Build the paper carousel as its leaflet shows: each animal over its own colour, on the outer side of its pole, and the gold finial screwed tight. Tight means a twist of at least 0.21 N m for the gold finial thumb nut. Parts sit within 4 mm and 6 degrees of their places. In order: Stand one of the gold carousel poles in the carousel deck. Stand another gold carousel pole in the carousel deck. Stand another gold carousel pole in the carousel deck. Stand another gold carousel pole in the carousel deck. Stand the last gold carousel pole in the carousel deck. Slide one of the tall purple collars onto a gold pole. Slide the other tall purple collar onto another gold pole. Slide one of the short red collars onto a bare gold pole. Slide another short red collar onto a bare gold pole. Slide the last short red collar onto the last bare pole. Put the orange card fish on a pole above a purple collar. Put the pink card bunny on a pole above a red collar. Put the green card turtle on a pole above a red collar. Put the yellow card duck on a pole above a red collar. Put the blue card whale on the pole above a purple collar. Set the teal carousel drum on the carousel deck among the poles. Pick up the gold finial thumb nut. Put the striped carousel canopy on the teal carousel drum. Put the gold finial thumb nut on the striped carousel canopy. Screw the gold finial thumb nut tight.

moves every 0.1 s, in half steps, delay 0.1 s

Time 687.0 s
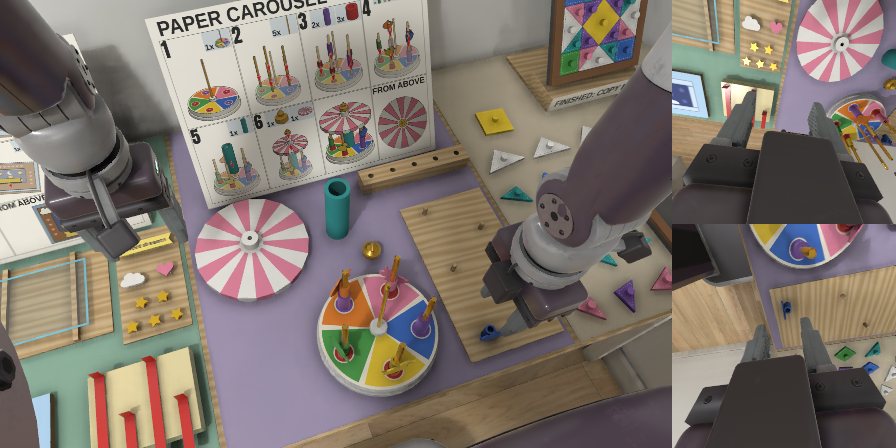C559 R549638304500600499468501595040e554512295 L444618318500600500595500531066e459502285

R514560502
R506548502
R502532501
R501516498
hold
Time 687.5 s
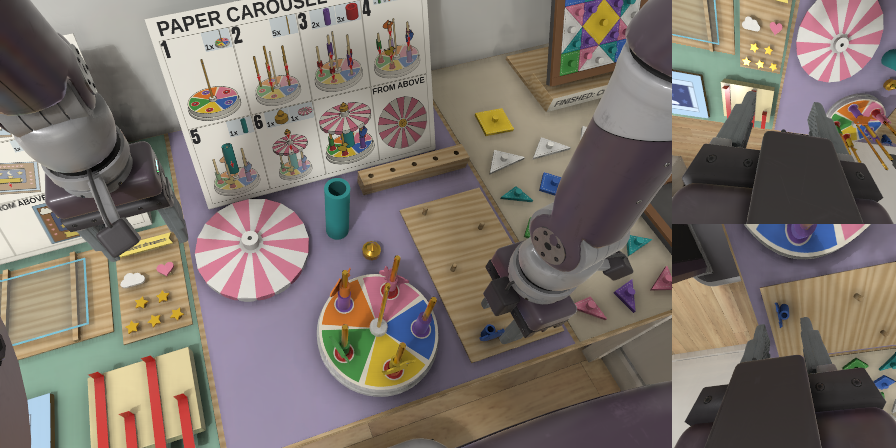C559 R553652306499600499469501595040e554525304 L444618318500600500595500531066e459501285

hold
hold
hold
hold
R499498498
hold
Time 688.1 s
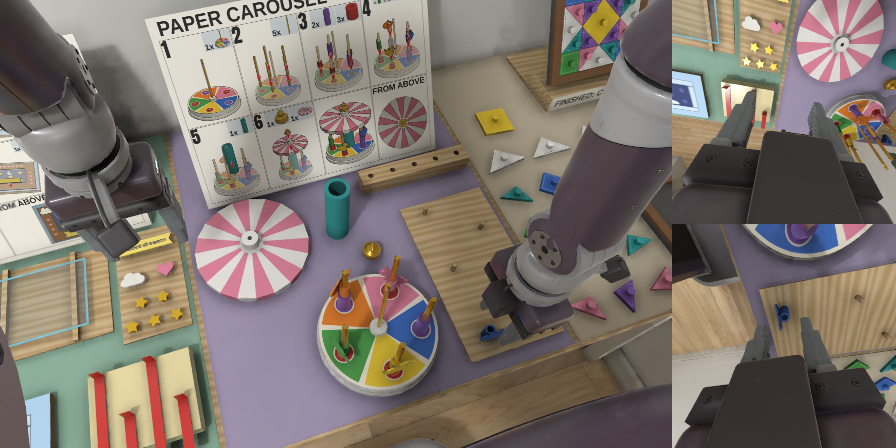C559 R552653306500600500468500595040e553526304 L444618318500600500595500531066e459501285

hold
hold
R499506498
R497514497
R497522497
R497528497
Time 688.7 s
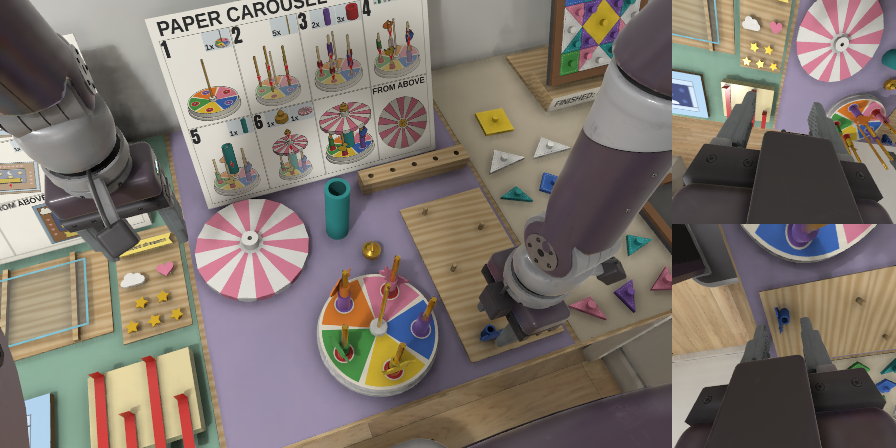C559 R552655306500600500469500595040e552529305 L444618318500600500595500531066e459501285

R499532498
R501532498
R500524500
R500514500
R501506498
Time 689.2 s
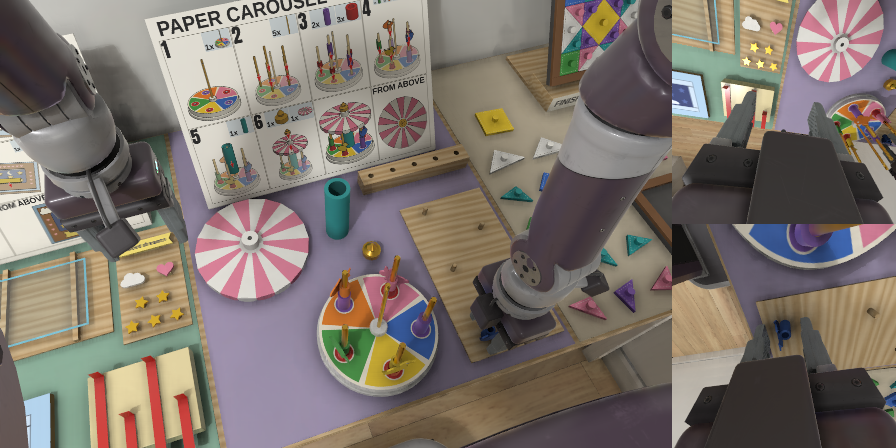C559 R551663306500600499468500595040e551536306 L444618318500600500595500531066e459501285

hold
hold
R502498499500500500470
hold
hold
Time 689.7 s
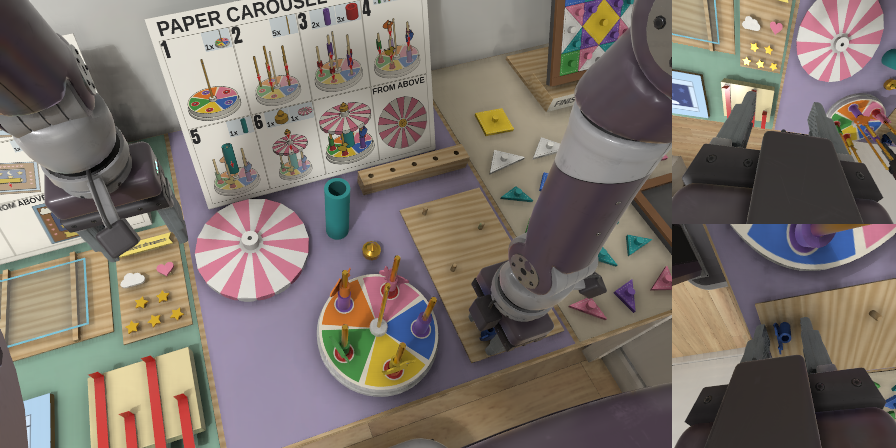C559 R551663306500600500468500595020e551536306 L444618318500600500595500531066e459501285

hold
hold
hold
R501482498
R501464498
R501444498500496500500
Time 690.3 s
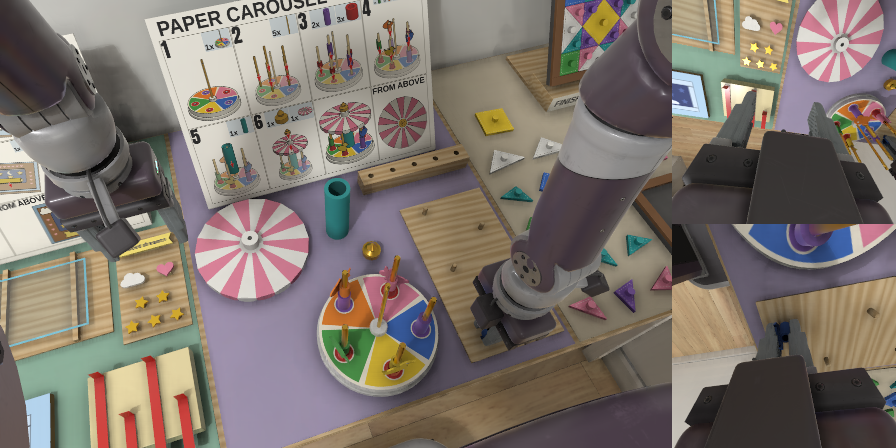C559 R551661306499600500468500595015e551535306 L444618318500600500595500531066e459501285

R499434498500492500500
R495436496500480500500
R492446498500468500500e494448490 Le499502502
R490452499498464499500e490454499 Le500500500
R489454501498462499500e489456501 Le501500498
